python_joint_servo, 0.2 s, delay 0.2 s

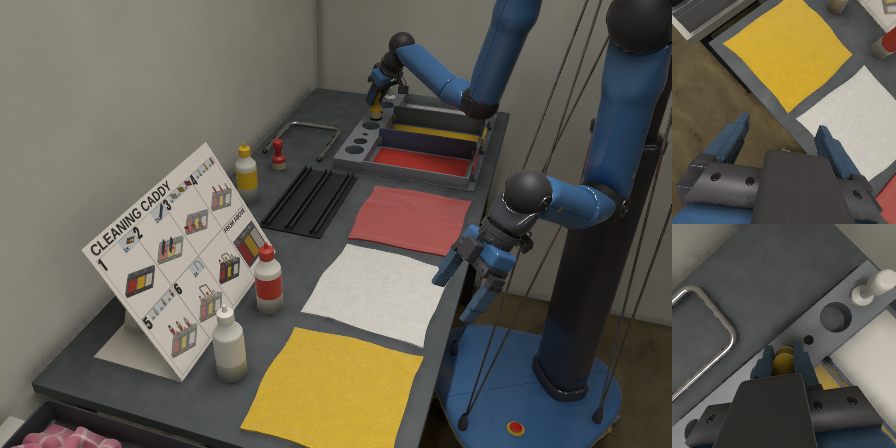R joints 65 7 102 2 -81 -4, 300 -664 918, 23 -41 -88, -87 -48 0, 27. L joints 30 -11 132 11 -92 -18, 417 360 979, 50 7 -86, 14 -99 0, 94. Torso joints 740. Base. Camera 789 1153 1708, -16 -81 -56, -98 20 0
right.servo_j([1.130, 0.124, 1.774, 0.035, -1.409, -0.061])
right.gripper.move(0.027)
left.servo_j([0.517, -0.191, 2.299, 0.185, -1.611, -0.318])
left.gripper.move(0.094)
torso.move(0.740)
base.move(0.000, 0.000, 0.000)

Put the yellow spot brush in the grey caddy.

right.servo_j([1.134, 0.120, 1.773, 0.036, -1.404, -0.066])
right.gripper.move(0.000)
